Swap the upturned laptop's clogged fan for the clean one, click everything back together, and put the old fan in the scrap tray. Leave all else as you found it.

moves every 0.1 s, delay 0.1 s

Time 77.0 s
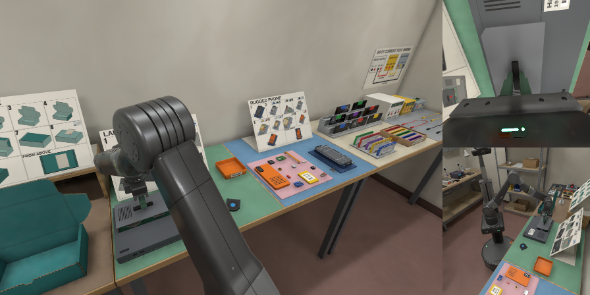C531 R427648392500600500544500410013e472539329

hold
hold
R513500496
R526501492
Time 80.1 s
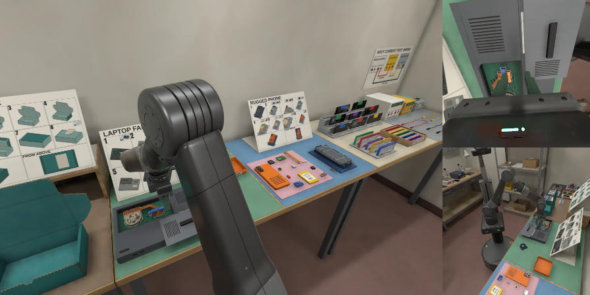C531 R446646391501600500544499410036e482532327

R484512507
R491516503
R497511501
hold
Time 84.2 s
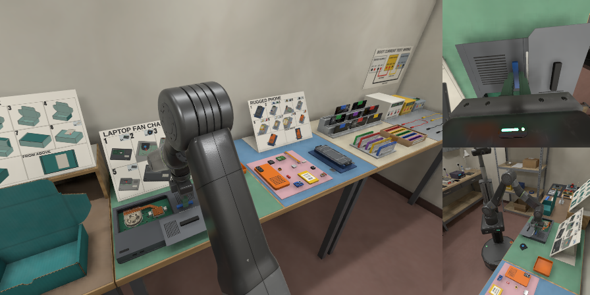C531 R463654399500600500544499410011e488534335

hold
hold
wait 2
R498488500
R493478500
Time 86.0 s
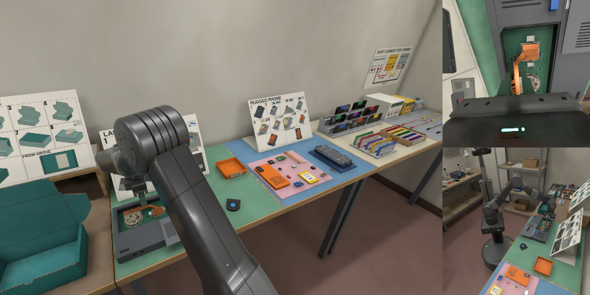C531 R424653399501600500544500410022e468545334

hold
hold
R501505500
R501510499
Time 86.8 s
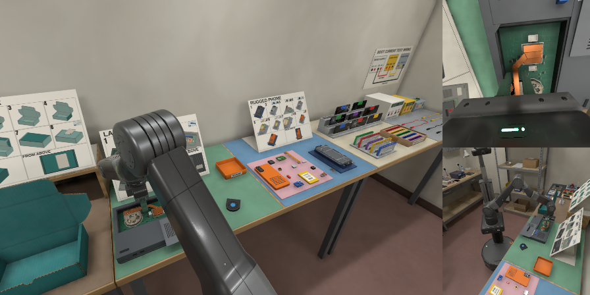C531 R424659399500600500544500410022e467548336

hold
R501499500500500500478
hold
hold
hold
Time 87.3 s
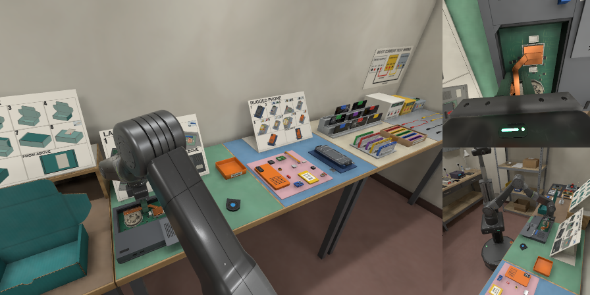C531 R424659399500600500544500410022e467548336

hold
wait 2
R501495499
R501489499
R501482499
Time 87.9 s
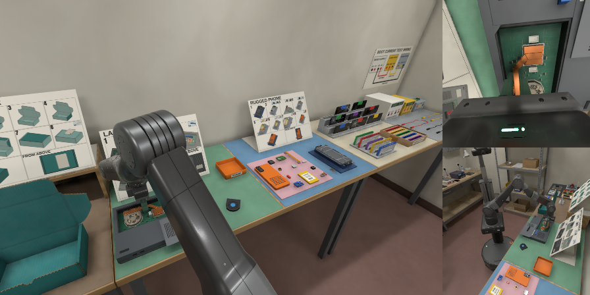C531 R424659399500600500544500410011e467547336

R501479500
R501479500
R501482500
R501489499
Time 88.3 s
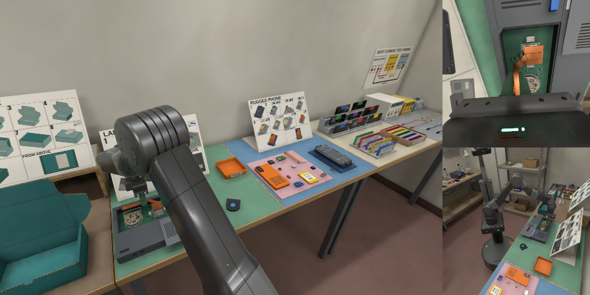C531 R424651399500600500544500410011e469544334

hold
hold
hold
R503498488
R505497476501500501500
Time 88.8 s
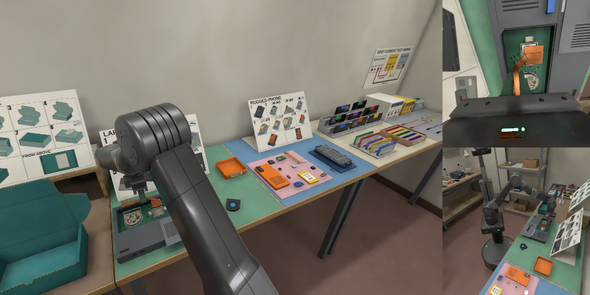C531 R424648399500600500544500410011e470543333

R507496465502500501500
R508496458502500501500
R509496455502500501500
R509497457
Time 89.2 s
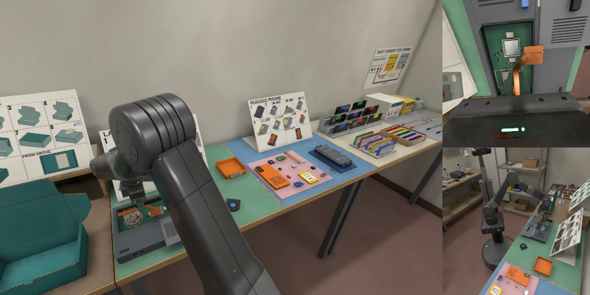C531 R426648385499600503544503410011e473535324

R507500465501500501500
R505505476
R504511488
R502514496
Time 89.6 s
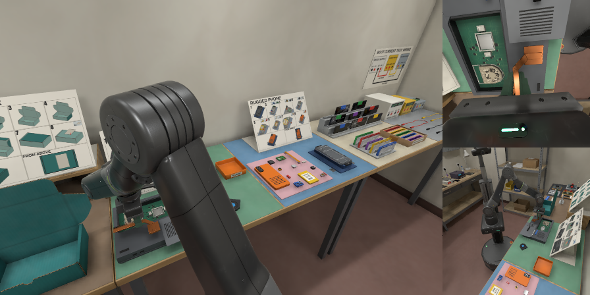C531 R429648371498600505544505410011e477529315

R501513500
R501510500500500500514
R501505500500500500511
hold
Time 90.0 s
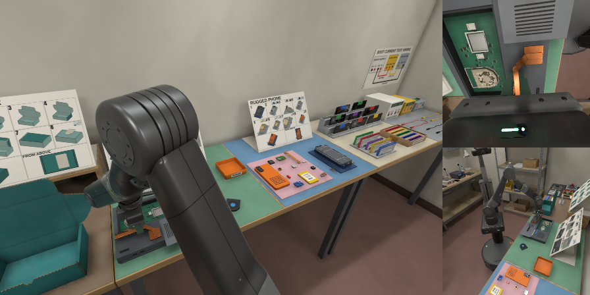C531 R430654370498600504544505410011e475531316

R501500500
hold
hold
R500490501
R497481504
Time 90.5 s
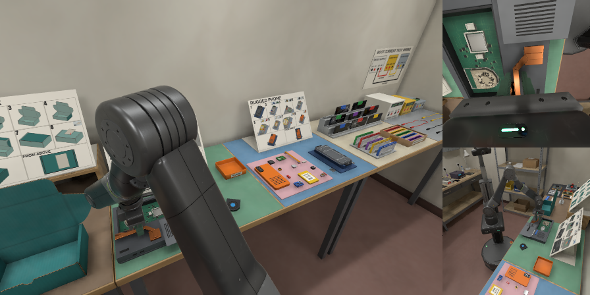C531 R430654370498600504544505410022e474531316

R492481511
R487487519499500499540
R481493527497500499540
R477499531497500499540
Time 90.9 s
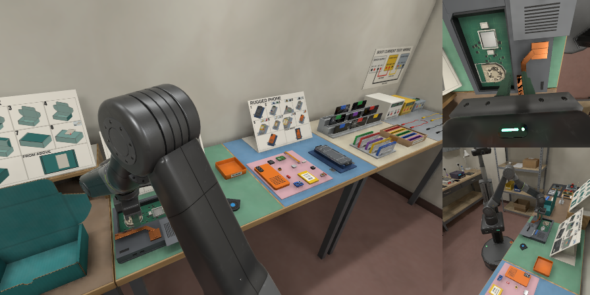C531 R426647375498600504544504410022e475531317

R482506527498500499540
R488512519499500499520
R494516511
R498517504
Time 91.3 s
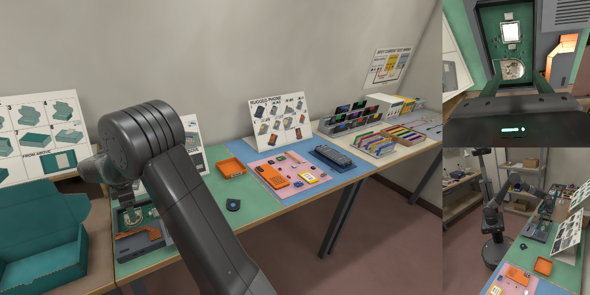C531 R418649386500600500544500410072e468540326

R500511501
hold
hold
hold
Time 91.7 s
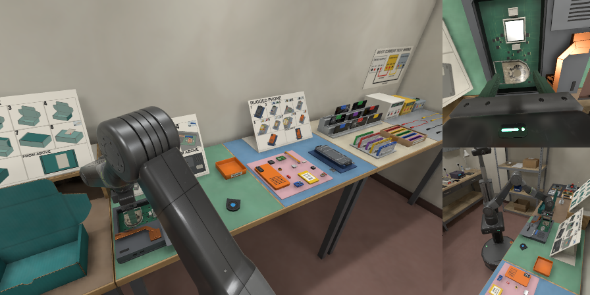C531 R417654387500600500544500410072e465543328

R500505500
R500510501
R501512500
R501511500
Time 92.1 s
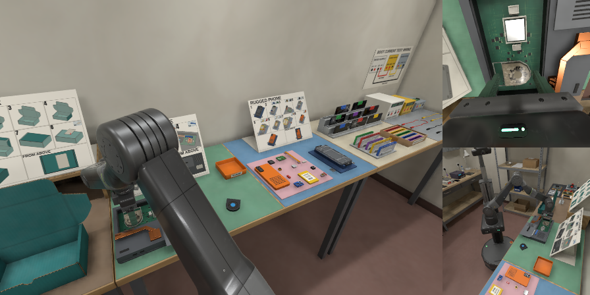C531 R417657388500600500544500410072e465544329

R501507500
hold
R501499499
R501499499500500500460
R501499499500500500460
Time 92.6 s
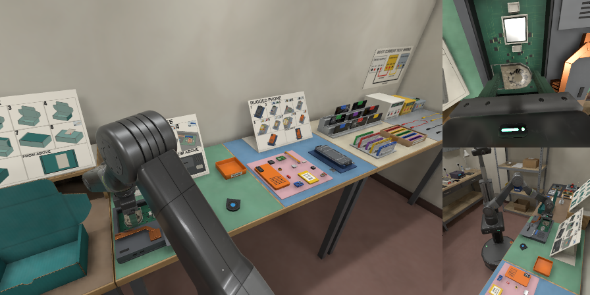C531 R417660387500600500544500410072e464546329

R501499500500500500460
hold
hold
R500500500500500501490
R500499500500500501490
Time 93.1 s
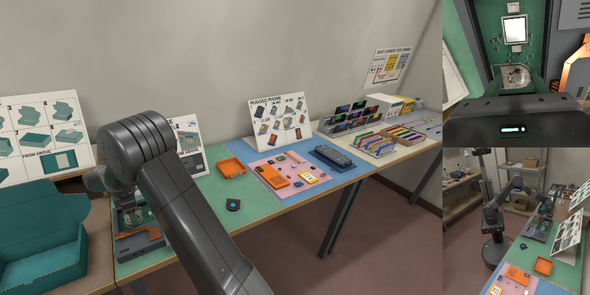C531 R417660388501600500544500410061e464546330

R500495500500500500490
R500489499
R501482499
R501477499
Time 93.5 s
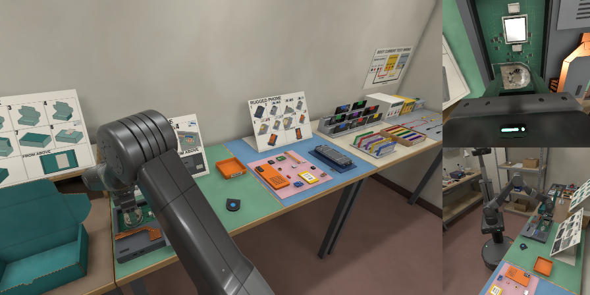C531 R417658387500600500544500410061e464545329

R500477500
R500481500
R500489500
hold
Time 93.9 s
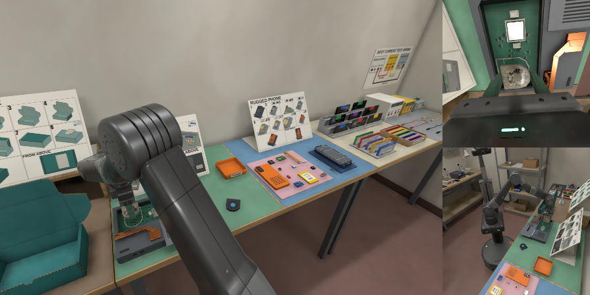C531 R417649387500600500544500410061e467541327

hold
R501499499
R503499500
R512499506
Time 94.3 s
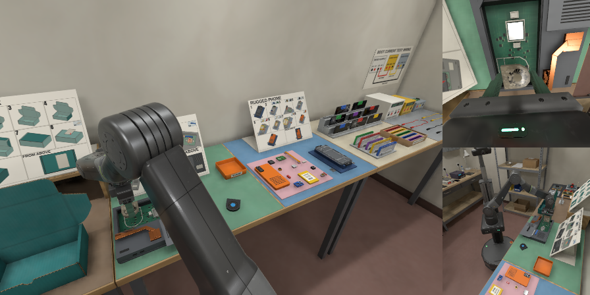C531 R417648387500600500544500410061e467541326

R523498514
R533497520
R540497524
R542498525
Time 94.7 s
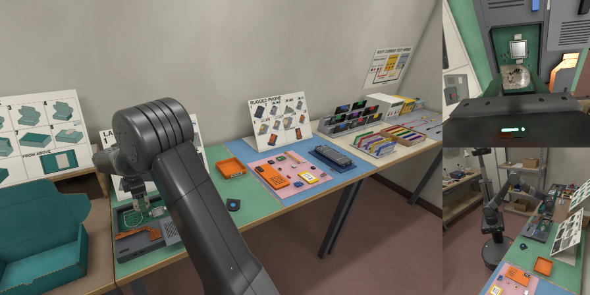C531 R428648394500600500544500410061e471540329

R541498525
R541498525
R542498526
R541499525
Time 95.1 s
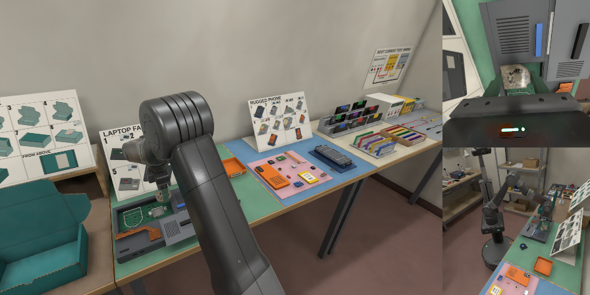C531 R446647405500600500544500410061e480538335

R538500523
R530503518
R520506513
R510511506
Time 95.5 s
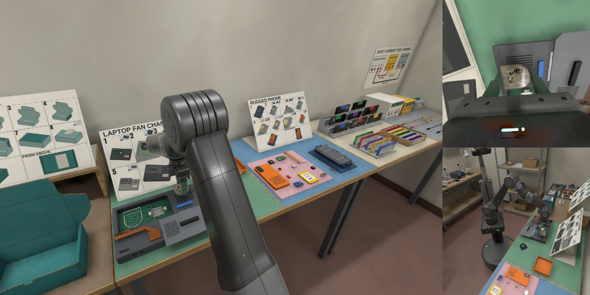C531 R460648415500600500544500410061e486539341

R503514501
R500513499
R500510499500500500514
R501505499500500500511
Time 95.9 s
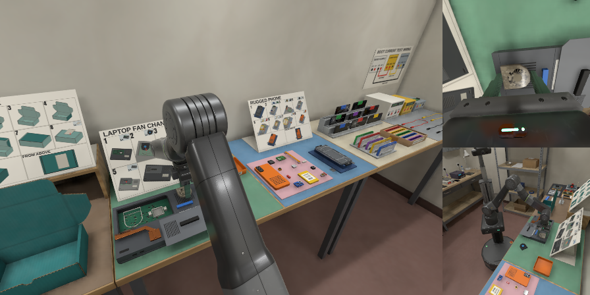C531 R462654416500600500544500410061e486542344

hold
hold
hold
hold
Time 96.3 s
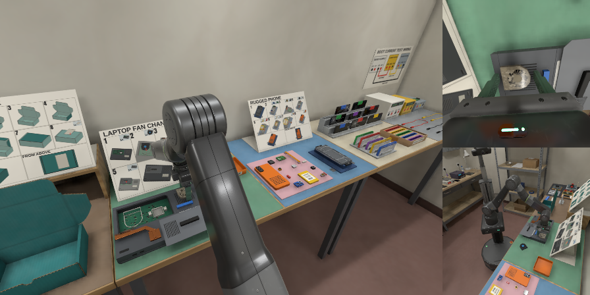C531 R462655416500600500544499410072e486542345

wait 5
R500499498
hold
hold
hold
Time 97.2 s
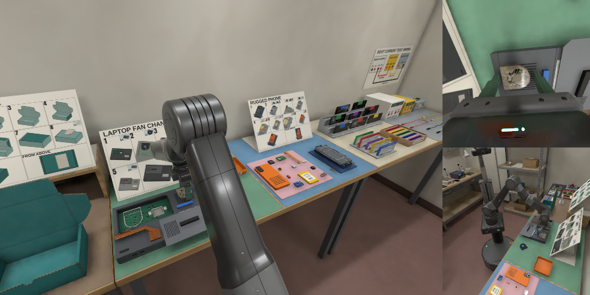C531 R462655416500600500544500410072e486542344

R502489499
R506479498
R517478495500505500500
R528484493500511500500
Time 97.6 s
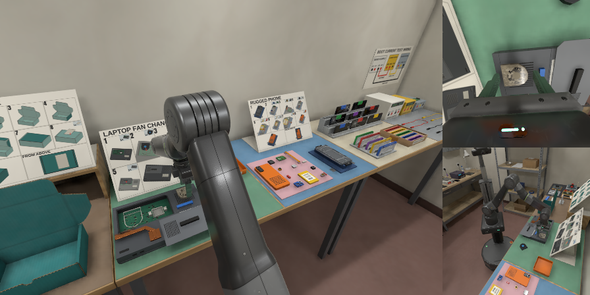C531 R463649415500600500544500410072e487540343

R538491491500514500500
R545497490500516500500
R548500490500517500500
R548500490500516500500
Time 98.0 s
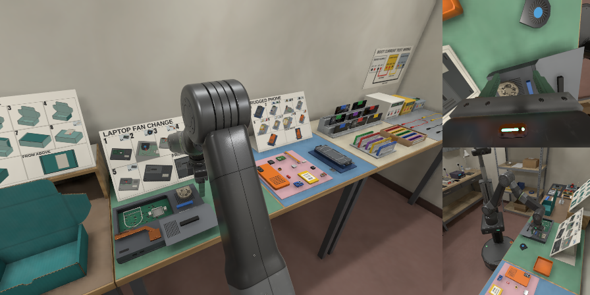C531 R480646412500600500522500403072e496534339

R548499490500516500500
R547500491500517500500
R543503492500516499500
R537506493500514499500
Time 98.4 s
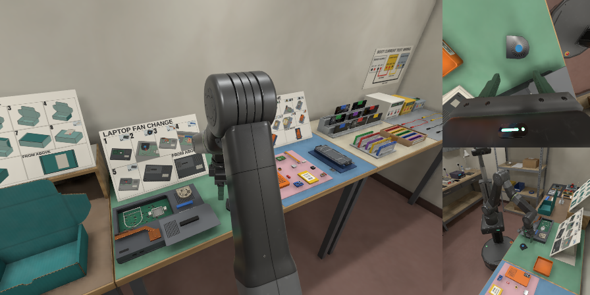C531 R501647408499600500497500400072e505530337

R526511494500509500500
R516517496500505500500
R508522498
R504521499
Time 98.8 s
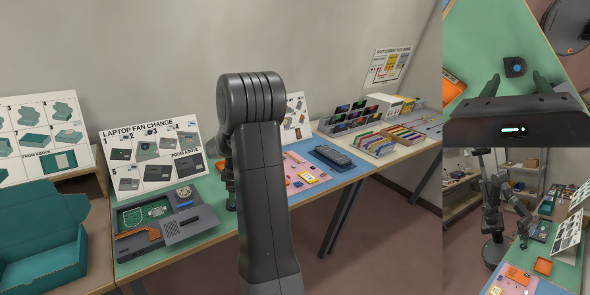C531 R510653406500600500485500401072e510530338

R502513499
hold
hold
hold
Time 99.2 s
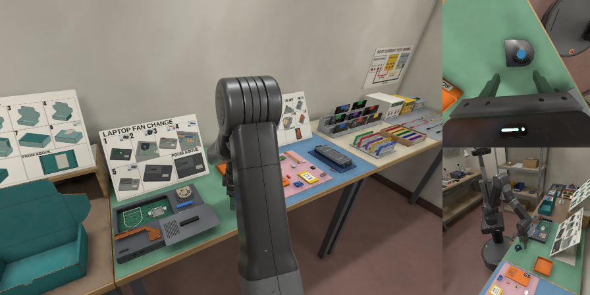C531 R511658406500600500485500401072e510533342

hold
hold
R509499495500502500500
R519499491500503500500
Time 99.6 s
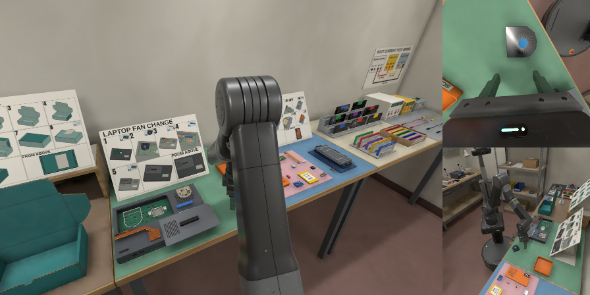C531 R511658406500600500485500401072e510533342

R527499488501504500500
R529498487501505500500
R526498488500505500500
R521499491500504500500
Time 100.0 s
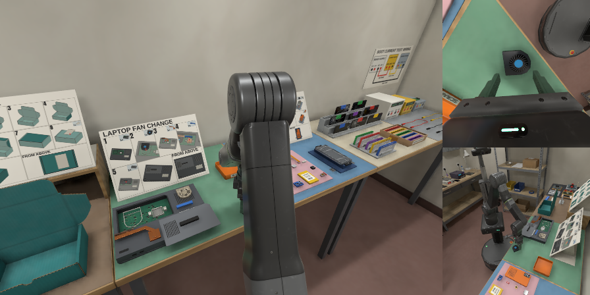C531 R522658401500600500478500402072e515530340

R512499495
R504499497
hold
hold
R500504499
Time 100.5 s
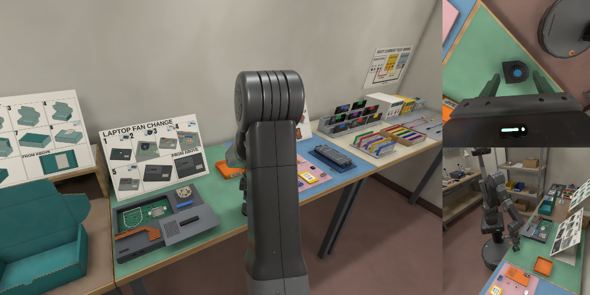C531 R527658400500600500476500403072e517530339

R500510499
R500513499
R500511498500499500500
R500506498
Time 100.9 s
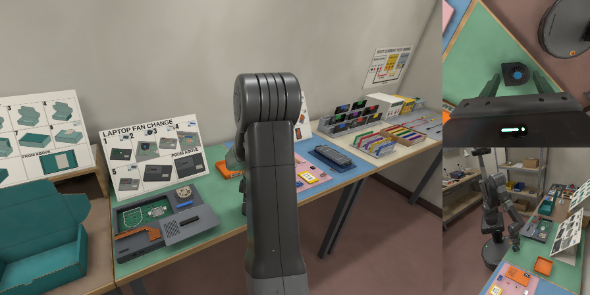C531 R527661400500600500476500403072e517531341

hold
hold
R500499499500500500460
R500499499500500500460
R500499499500500500460
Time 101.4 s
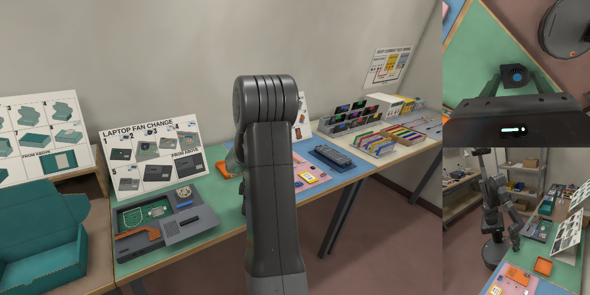C531 R527663400500600500477500403072e517532342

hold
R500500499500500500460
R500500499500500500490
R500499499500500500490
R500494499500500500490
R500488499
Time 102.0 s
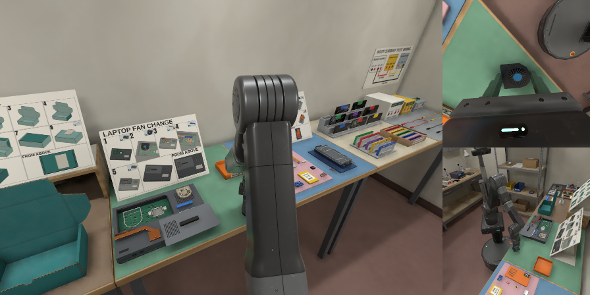C531 R526663400500600500477500403061e517532342

R501481499
R501476499
R500477499
R500480499
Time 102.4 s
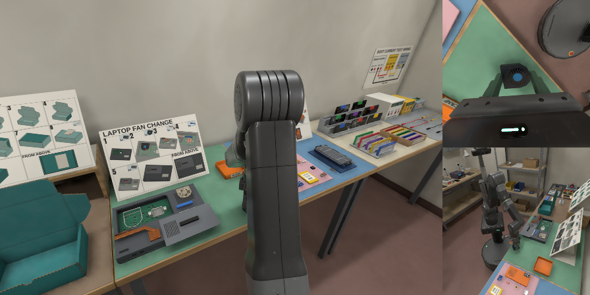C531 R527656400500600500477500403061e517529338

R501488499
hold
hold
hold
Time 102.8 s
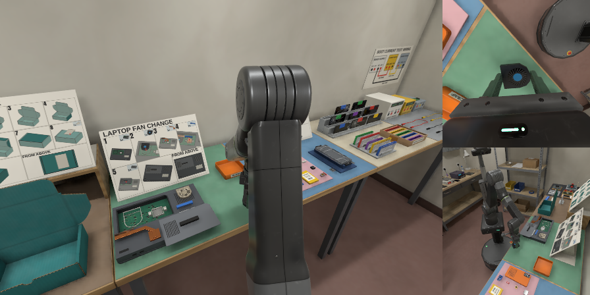C531 R527651400500600500477500403061e518527334

R494491498
R486484497500498500500
R472486495500495500500
R460493494500492500500
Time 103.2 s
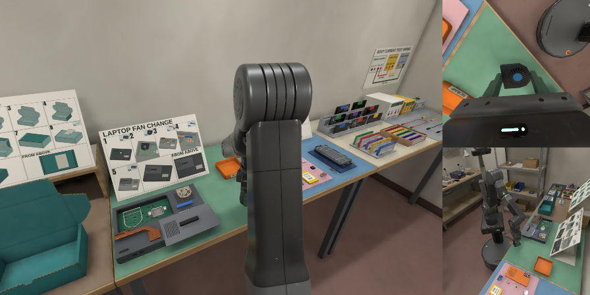C531 R522647399500600500479500402061e517526332

R452497493500491500500
R450498493500491500500
R449499492500491501500
R449499492500491501500
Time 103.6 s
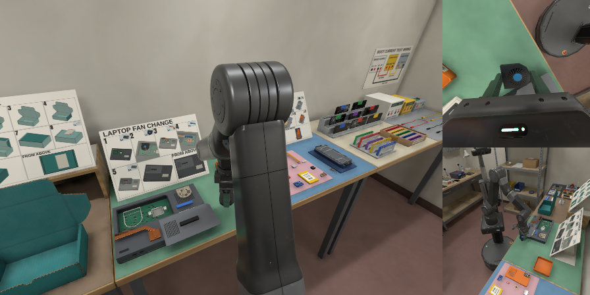C531 R501645397501600500492500400061e509525329

R449499492500491501500
R450499493500491501500
R451500494500490501500
R452501493500490500500
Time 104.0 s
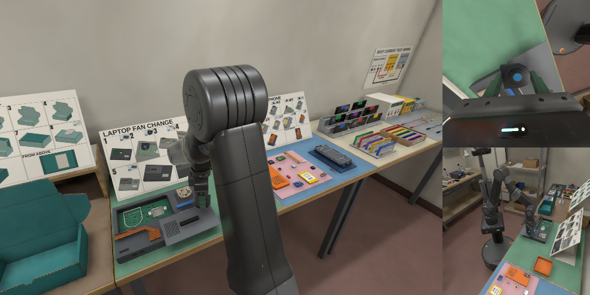C531 R479645394500600500506500400061e499526327

R452501494500491500500
R451501494500491501500
R449500494500491501500
R448499493500491501500
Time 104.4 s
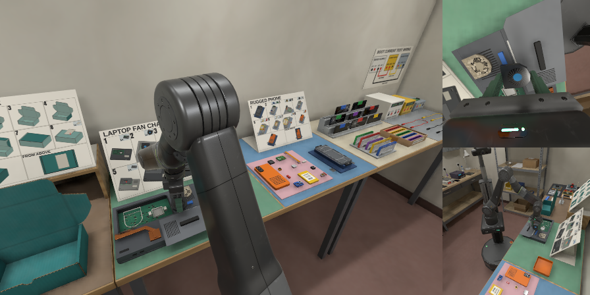C531 R457646392501600500520500402061e489529327

R449498493500491501500
R450498494500491501500
R450498494500491500500
R451499493500491500500
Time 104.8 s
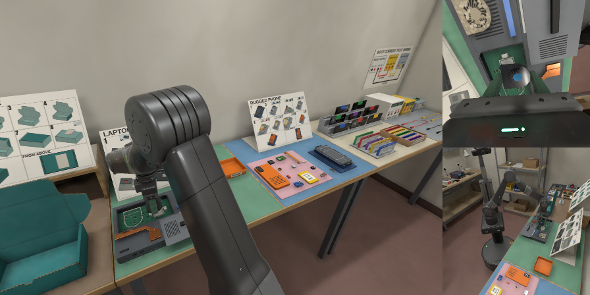C531 R435646389500600500534500406061e479534326

R459503493500492501500
R469508495500493501500
R481514497
R490519498
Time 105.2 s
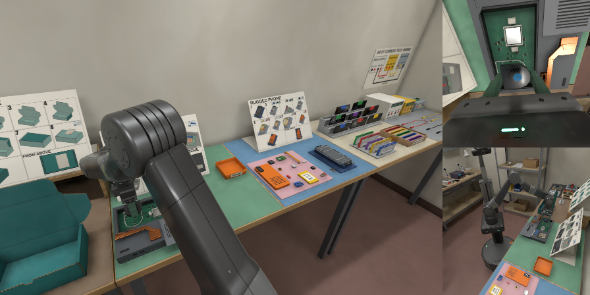C531 R418648387501600500544499410061e469540326

R497520499
R500519499
R501512499
hold
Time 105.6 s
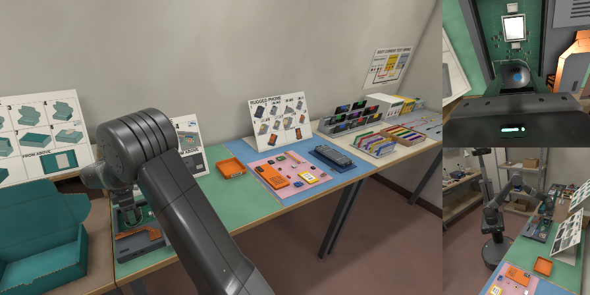C531 R416657387500600500544499410061e465544328

R501499500
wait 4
R501499500
hold
hold
R501502501
R501505501
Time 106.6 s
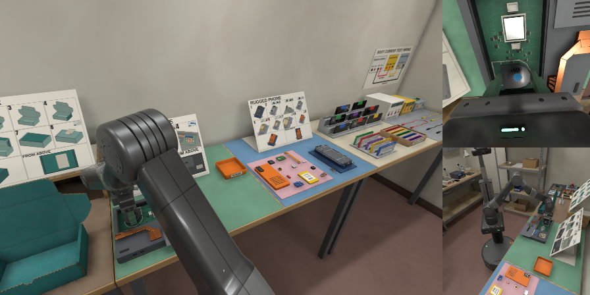C531 R417657387500600500544500410061e464544329

R501506501
R501504499
R502503499
R501503499
